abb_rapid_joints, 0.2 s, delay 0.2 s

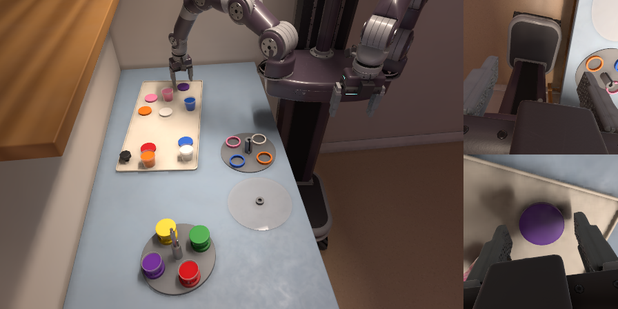R joints 127 60 16 71 -7 28 32, -249 -586 45, -10 -5 -99, -46 89 1, 74. L joints -34 -1 31 95 0 56 34, 348 -7 324, 0 0 -100, 0 -100 0, 94. Torso joints 765. Base. Camera 1038 -337 853, -70 -1 -72, -1 100 0
T_ROB_R: MoveAbsJ [126.5,59.7,15.9,70.8,-6.8,27.8,31.8], vmax, fine, tool0;
T_ROB_R: g_MoveTo 74.0;
T_ROB_L: MoveAbsJ [-33.8,-1.4,30.7,94.6,0.1,56.1,33.7], vmax, fine, tool0;
T_ROB_L: g_MoveTo 94.0;
Set_torso [765.0];
Set_base [0.0,0.0,0.0];

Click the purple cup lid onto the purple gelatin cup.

T_ROB_R: MoveAbsJ [126.6,63.2,16.3,68.4,-6.9,25.9,31.9], vmax, fine, tool0;
Set_base [-0.1,0.0,0.0];
